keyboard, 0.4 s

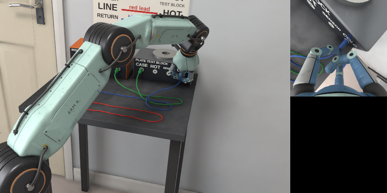R 171 512 1137, -2 89 46, 100 0 4, 8, tips 0 -7 140, -18 -10 95, -4 7 144. Camera 1366, 3 47 88, 100 -6 0

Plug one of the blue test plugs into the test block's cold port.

> a1 s6
